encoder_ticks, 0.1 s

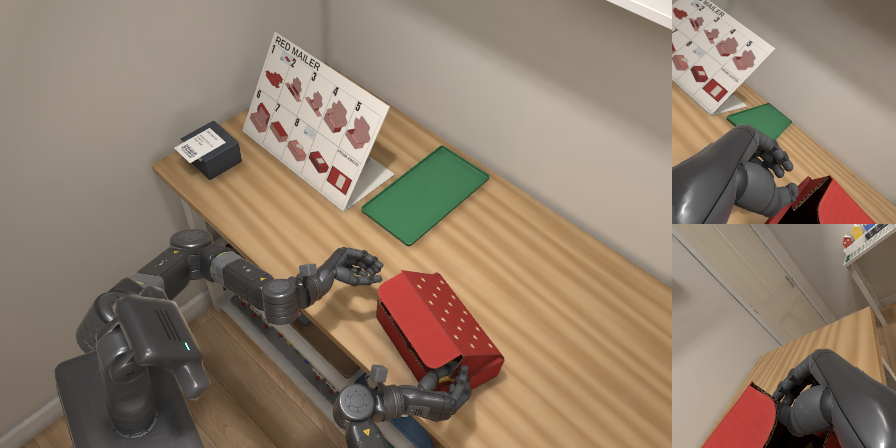R joints 72 31 -79 115 -16 -98 168, 605 -109 927, 92 35 -18, 36 -93 1, 0, tips 15 37 124, 21 52 126, 4 52 124, -12 50 122, -27 50 109. L joints 58 42 -56 128 -6 -86 146, 576 155 945, 82 -48 -32, -51 -86 -3, 14, tips 15 -32 124, 21 -61 126, 4 -61 126, -13 -62 122, -27 -64 109. Torso joints 183. Base. Camera 148 -468 2045, 30 55 -78, 88 -48 -1
2862,2401,1153,3357,1870,938,3956,0,15,37,124,21,52,126,4,52,124,-12,50,122,-27,50,109,2710,2524,1409,3503,1976,1064,3705,14,15,-32,124,21,-61,126,4,-61,126,-13,-62,122,-27,-64,109,183,0,0,2048

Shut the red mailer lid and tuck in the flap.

2862,2401,1153,3356,1871,940,3957,0,14,46,121,20,46,123,4,51,124,-12,50,122,-27,50,109,2738,2589,1442,3506,2113,1136,3635,15,15,-31,124,21,-62,126,4,-61,126,-13,-61,122,-27,-64,109,182,0,0,2048
